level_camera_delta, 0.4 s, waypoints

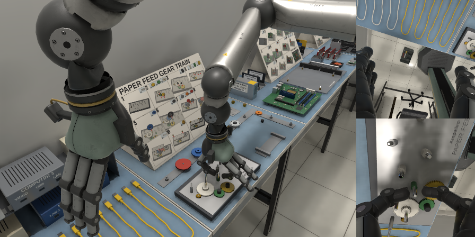R 95 585 559, 7 100 -3, 88 -8 -47, 17, tips 0 -18 129, 23 102 129, 0 16 131, -23 101 130. L -115 305 286, 0 100 0, 49 0 87, 126, tips 0 76 145, 23 -74 147, 0 -74 147, -23 -74 147. Base. Camera 1426, -3 55 84, 100 5 0

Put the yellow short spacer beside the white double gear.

R509464519500501500499t500500500i500500500m500500500r500501499 L500500500500500500500 B500500500
